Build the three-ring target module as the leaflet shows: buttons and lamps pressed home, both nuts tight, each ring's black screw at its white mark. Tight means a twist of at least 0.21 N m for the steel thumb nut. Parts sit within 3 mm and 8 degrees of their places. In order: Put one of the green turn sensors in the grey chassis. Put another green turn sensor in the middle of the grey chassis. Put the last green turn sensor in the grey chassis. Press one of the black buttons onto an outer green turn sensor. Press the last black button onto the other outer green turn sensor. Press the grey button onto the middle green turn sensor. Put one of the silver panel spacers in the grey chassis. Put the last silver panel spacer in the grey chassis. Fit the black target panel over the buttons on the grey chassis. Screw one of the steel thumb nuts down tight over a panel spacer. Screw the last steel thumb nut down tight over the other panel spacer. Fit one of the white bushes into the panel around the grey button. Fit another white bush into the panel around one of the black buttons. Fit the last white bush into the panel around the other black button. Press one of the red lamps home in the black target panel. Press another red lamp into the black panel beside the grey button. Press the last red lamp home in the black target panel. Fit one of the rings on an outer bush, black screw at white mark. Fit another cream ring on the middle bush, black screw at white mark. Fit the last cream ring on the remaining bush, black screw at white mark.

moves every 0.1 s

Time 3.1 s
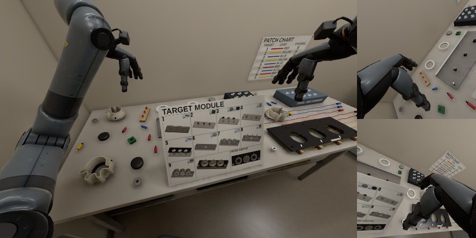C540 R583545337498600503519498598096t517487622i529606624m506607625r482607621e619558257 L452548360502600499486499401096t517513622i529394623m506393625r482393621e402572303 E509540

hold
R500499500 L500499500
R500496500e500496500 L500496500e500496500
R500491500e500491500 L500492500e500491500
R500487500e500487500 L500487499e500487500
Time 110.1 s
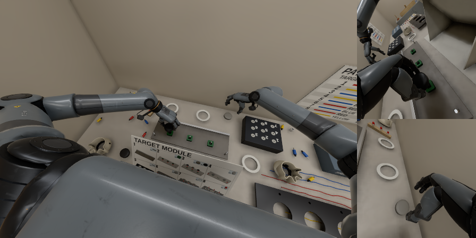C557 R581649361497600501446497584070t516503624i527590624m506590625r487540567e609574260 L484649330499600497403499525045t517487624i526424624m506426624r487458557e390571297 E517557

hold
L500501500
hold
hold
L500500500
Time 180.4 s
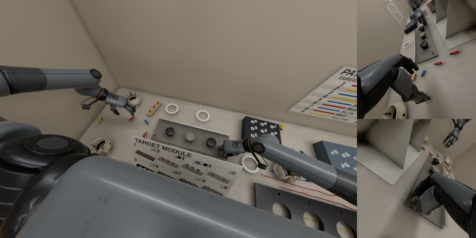C557 R562668294497600498405498530011t517532623i525560624m506560624r486543556e621573226 L419641348499600497400499492070t517496624i527410625m506410625r487460566e381538285 E517557

hold
hold
Rt502515495i500494498
R500502500
hold
R500503500
hold
R500502499
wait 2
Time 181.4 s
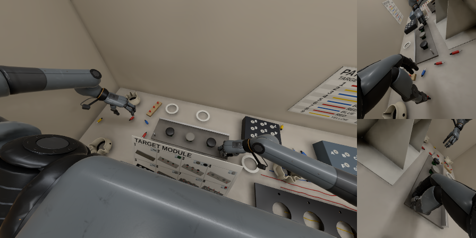C557 R562668294497600499405498530011t517532623i525560624m506560624r486543556e621573226 L419641348499600497400499492070t517496624i527410625m506410625r487460566e381538285 E517557

R500500500
hold
R499500500
R500499500
R501499500
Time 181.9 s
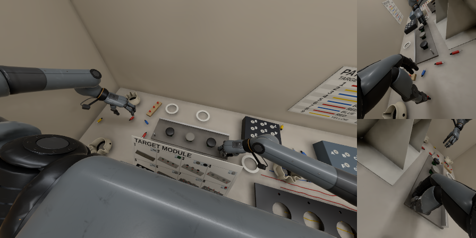C557 R562668294497600498405498530011t517532623i525560624m506560624r486543556e621573226 L419641348499600497400499492070t517496624i527410625m506410625r487460566e381538285 E517557

R501500500
R501502500
hold
R500502500
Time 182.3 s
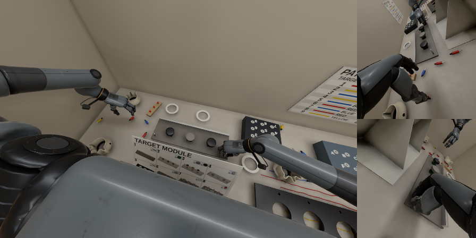C557 R562668294497600498405498530011t517532623i525560624m506560624r486543556e621573226 L419641348499600497400499492070t517496624i527410625m506410625r487460566e381538285 E517557

R501503500
R501502499
R500500499
R499501500
hold
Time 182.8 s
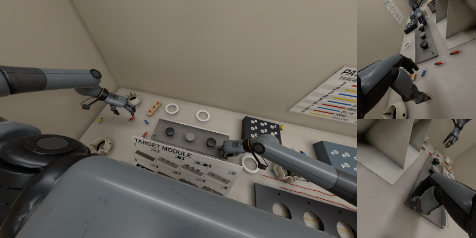C557 R562668294497600498405498530011t517533623i525560624m506560624r486543556e621573226 L419641348499600497400499492070t517496624i527410625m506410625r487460566e381538285 E517557

R500502499
hold
R500503499
R499502499
R499501499
hold
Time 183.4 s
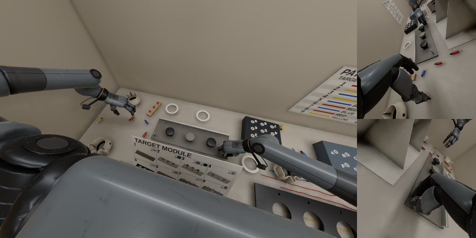C557 R562668294497600499405498530011t517532623i525560624m506560624r486543556e621574226 L419641348499600497400499492070t517496624i527410625m506410625r487460566e381538285 E517557

R500501499
R500502499
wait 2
R499501499
R498500500
hold
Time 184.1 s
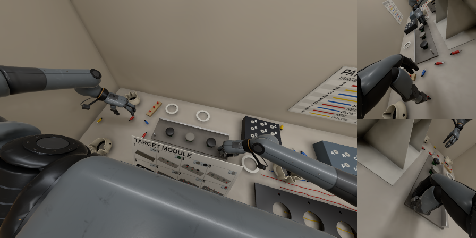C557 R562668294497600498405498530011t517532623i525560624m506560624r486543556e621573226 L419641348499600497400499492070t517496624i527410625m506410625r487460566e381538285 E517557

R499499501
hold
R499501500
hold
R499502500
R500503500
Rt500515496m500494498
R499502501
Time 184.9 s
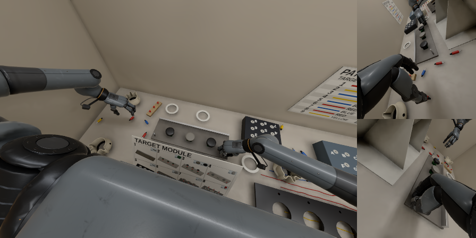C557 R562668294497600499405498530011t517532623i525560624m506560624r486543556e621574226 L419641348499600498400499492070t517496624i527410625m506410625r487460566e381538285 E517557

R501500501
hold
R501502500
R501502500
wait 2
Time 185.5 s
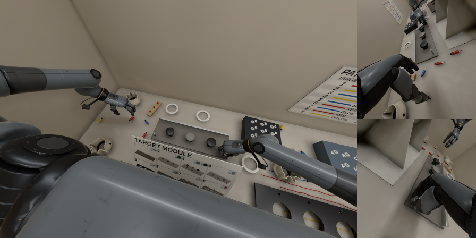C557 R562668294497600498405498530011t517532623i525560624m506560624r486543556e621574226 L419641348499600497400499492070t517496624i527410625m506410625r487460566e381538285 E517557

R502502501
R503501501
R502500501
R502500501
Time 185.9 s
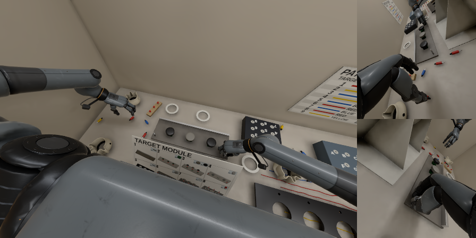C557 R562668294497600498405498530011t517533623i525560624m506561624r486543556e621573226 L419641348499600497400499492070t517496624i527410625m506410625r487460566e381538285 E517557

R503499500
R502500500
R501502500
R501502500
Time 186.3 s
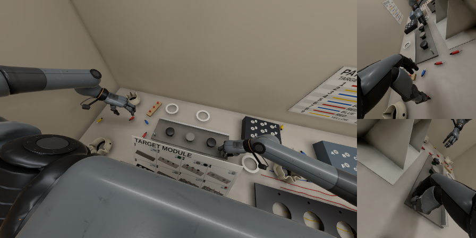C557 R563668294497600498405498530011t517533623i525561624m506561625r486543556e621573226 L419641348499600497400499492070t517496624i527410625m506410625r487460566e381538285 E517557

R501503500
hold
R501501499
hold
R501501499
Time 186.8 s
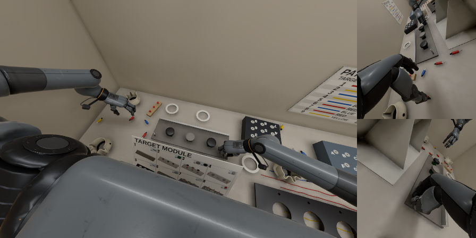C557 R563668294497600499405498530011t516533623i525561624m506561625r486543556e621573225 L419641348499600497400499492070t517496624i527410625m506410625r487460566e381538285 E517557

R500500498
R499499498
R499500498
R499502499
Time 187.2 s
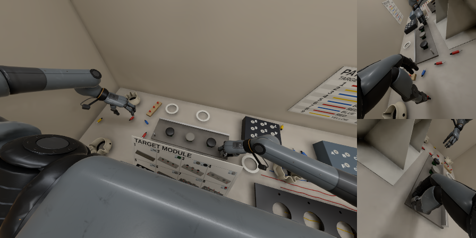C557 R562668293497600499405498530011t516533623i525560624m506561625r486543556e621573225 L419641348499600497400499492070t517496624i527410625m506410625r487460566e381538284 E517557

R500502499t502514495m500491496
R500503498
hold
R501503499
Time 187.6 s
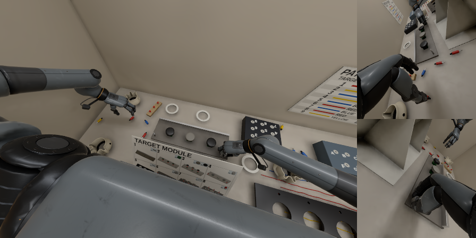C557 R562668294497600499405498530011t516533623i525560624m506561624r486543556e621573225 L419641348499600497400499492070t517496624i527410625m506410625r487460566e381538285 E517557

hold
hold
R501502499
R501502499500500501500
hold
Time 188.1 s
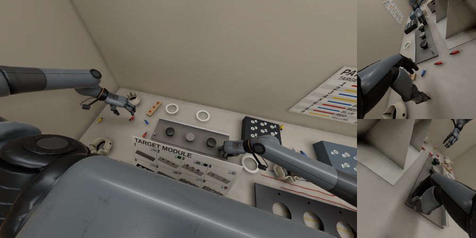C557 R562668294496600499405497530011t516533623i525560624m506561624r486543556e621573225 L419641348499600497400499492070t517496624i527410625m506410625r487460566e381538285 E517557

R499502501
R497502502
R498500502
hold
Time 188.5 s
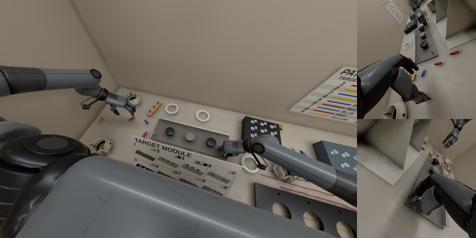C557 R562668294496600499405497530011t516532623i525559624m506560624r486543556e621574226 L419641348499600497400499492070t517496624i527410625m506410625r487460566e381538285 E517557

Rt503515495m500494497
R499501501
R500502500
hold
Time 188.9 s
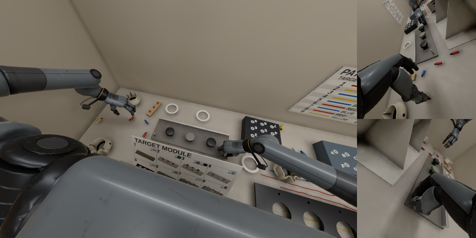C557 R562668294496600499405497530011t517532623i525560624m506560624r486543556e621574226 L419641348499600497400499492070t517496624i527410625m506410625r487460566e381538285 E517557

R500502500
R499502501
R500501502
R500500501
R500501501
hold
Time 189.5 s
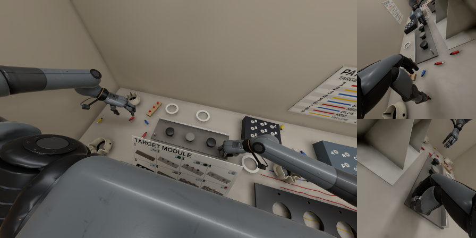C557 R562668294496600499405497530011t517532623i525560624m506560623r486543556e621574226 L419641348499600497400499492070t517496624i527410625m506410625r487460566e381538285 E517557

R500502500
hold
R501501502
R500500501
R500501501
hold
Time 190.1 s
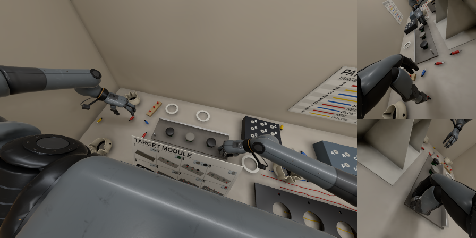C557 R562668294496600499405497530011t518532623i525560624m506560623r486543556e621574226 L419641348499600497400499492070t517496624i527410625m506410625r487460566e381538285 E517557

R500502500
hold
Rt500515495m500494498
R501501501
R501500501
R501501501
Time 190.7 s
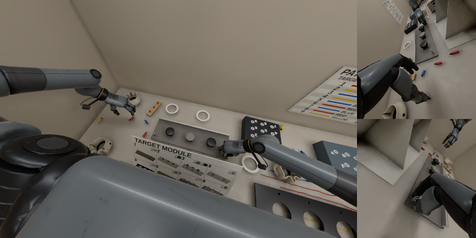C557 R562668294496600499405497530011t517533623i525560624m506560624r486543556e621574226 L419641348499600497400499492070t517496624i527410625m506410625r487460566e381538285 E517557

hold
R501502500
hold
R501502501
R503501501
R503500502
R503500502
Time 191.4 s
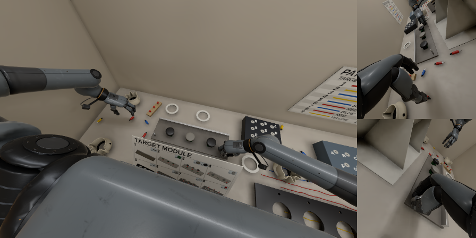C557 R562668294496600499405496530011t517533623i525560624m506561624r486543556e621574226 L419641348499600497400499492070t517496624i527410625m506410625r487460566e382538285 E517557

R502499500
R502500500
R502501500
R501502500
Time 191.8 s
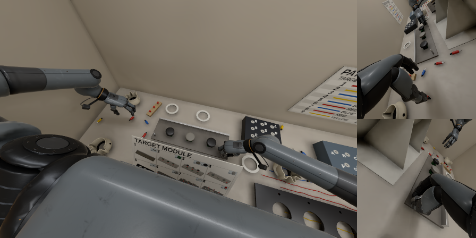C557 R563668294496600499405496530011t517533623i525561624m506561624r486543556e621574225 L419641348499600497400499492070t517496624i527410625m506410625r487460566e381538285 E517557

hold
R502503500
R502502501
R502501500
R502500499
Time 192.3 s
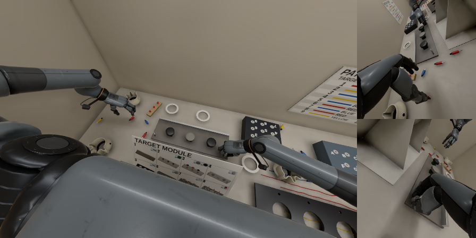C557 R563668294496600499405496530011t517533623i525561624m506561624r486543556e621574225 L419641348499600497400499492070t517496624i527410625m506410625r487460566e382538285 E517557

R502501499
R502502500t502513496m500492497
R501502500
R501503500
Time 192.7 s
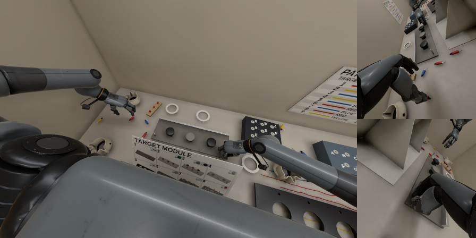C557 R563668294496600499405496530011t517533623i525560624m506561624r486543556e621574225 L419641348499600497400499492070t517496624i527410625m506410625r487460566e382538285 E517557

R502502499
R501501498
R501501499
hold
R501502499
R501503499
hold
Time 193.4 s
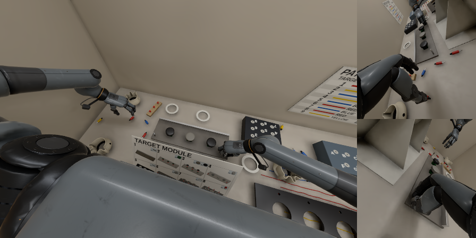C557 R562668294496600499405496530011t517533623i525560624m506561624r486543556e621574225 L419641348499600497400499492070t517496624i527410625m506410625r487460566e381538285 E517557

R500502498
R500501497
R500501497
R499500497
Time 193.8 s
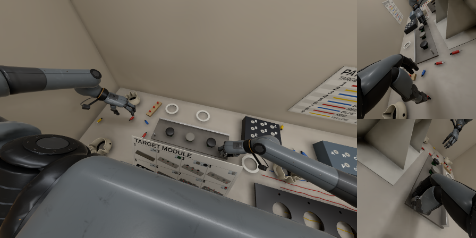C557 R562668293496600499405496530011t517533623i525560624m506561624r486543556e621574224 L419641348499600497400499492070t517496624i527410625m506410625r487460566e381538284 E517557

R499500498
hold
R500501498500500500500
R500502499
hold
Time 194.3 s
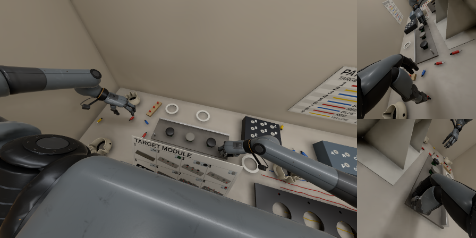C557 R562668294496600499405496530011t517533623i525560624m506561624r486543556e621574225 L419641348499600497400499492070t517496624i527410625m506410625r487460566e381538285 E517557

R499502498
hold
R497501498
R498500498
R500501499
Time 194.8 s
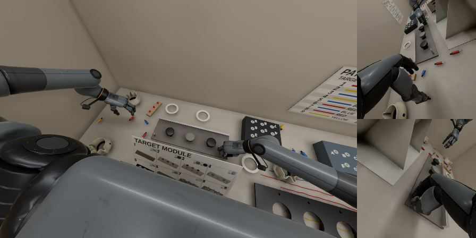C557 R562668294496600499405497530011t517532623i525560624m506560624r486543556e621574225 L419641348499600497400499492070t517496624i527410625m506410625r487460566e381538285 E517557

R500502499
hold
R500503499
hold
R498501499
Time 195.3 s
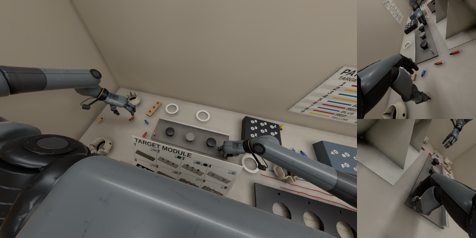C557 R562668294496600499405496530011t517532623i525560624m506560624r486543556e621574225 L419641348499600497400499492070t517496624i527410625m506410625r487460566e381538285 E517557

R499501499
hold
R500501499
R500502499
hold
R499501499
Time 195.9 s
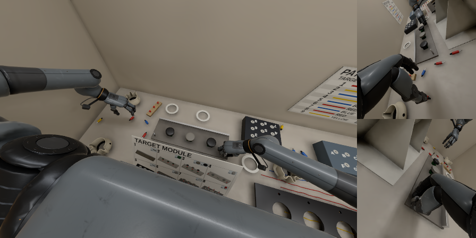C557 R562668294496600499405497530011t517532623i525559624m506560624r486543556e621574225 L419641348499600497400499492070t517496624i527410625m506410625r487460566e381538285 E517557

R498500501
R497501501
R497500501
R498499501
R499499501
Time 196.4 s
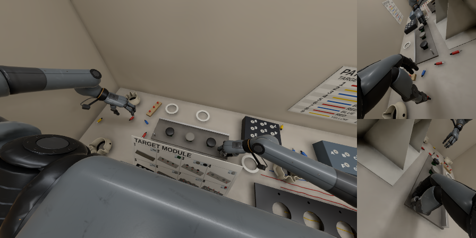C557 R561668294496600499405497530011t517532623i525559624m506560624r486543556e621574225 L419641348499600497400499492070t517496624i527410625m506410625r487460566e381538285 E517557

R499500501
R499501501
R500502500
hold
hold
